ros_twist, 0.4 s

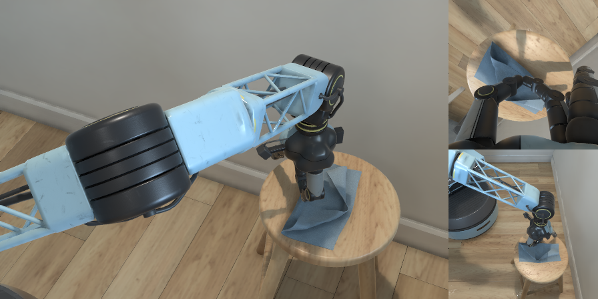R 834 52 492, 0 -3 -100, 12 99 -3, 0, tips 0 -11 175, 30 109 169, 0 6 177, -30 107 170. Camera 422 -649 1480, 22 64 -73, 94 -35 -3

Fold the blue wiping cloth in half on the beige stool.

twist: {linear: {x: 0.003, y: 0.001, z: -0.022}, angular: {x: 0.01, y: 0.02, z: -0.26}}
gripper: {position: 0.006}
thumb: {thumb_x: 0.000, thumb_y: -0.018, thumb_z: 0.007}
index: {index_x: 0.000, index_y: 0.000, index_z: 0.000}
middle: {middle_x: 0.000, middle_y: 0.028, middle_z: 0.013}
ring: {ring_x: 0.000, ring_y: 0.020, ring_z: -0.017}
